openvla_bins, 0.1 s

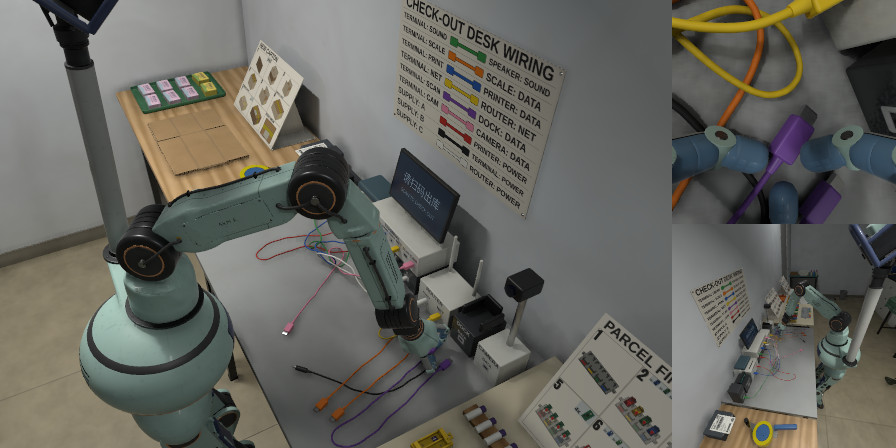R 233 312 1361, 42 51 75, 82 15 -56, 23, tips 0 -19 132, 17 10 132, -17 10 133. Base. Camera 1112, 0 -77 -63

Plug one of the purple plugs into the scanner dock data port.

128 129 129 128 128 128 25 128 128 128 128 128 128 128 128 128 128 128 128
